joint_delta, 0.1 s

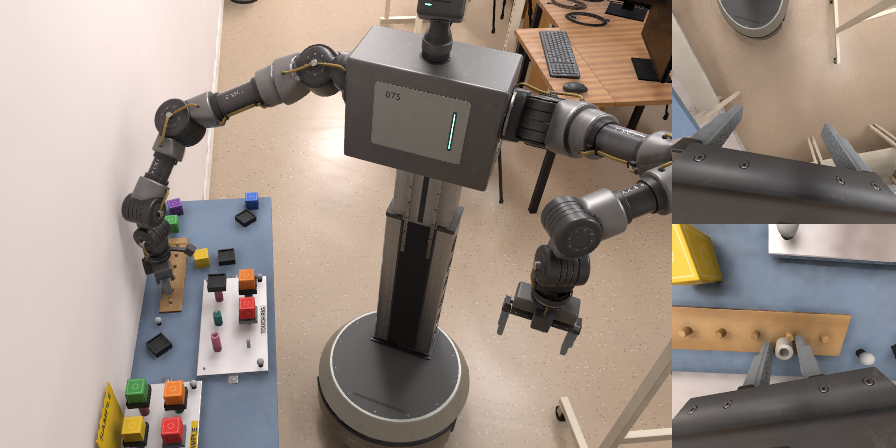R joints 45 62 -82 66 -52 -5 137, 400 -589 22, 0 0 -100, 72 69 0, 32. L joints 121 48 -125 117 -71 13 155, 465 351 371, 0 0 -100, 0 100 0, 110. Torso joints 930. Base. Camera 1271 253 1359, -67 -26 -70, -38 93 2

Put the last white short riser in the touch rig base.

R500500500500500500500468 B500500500
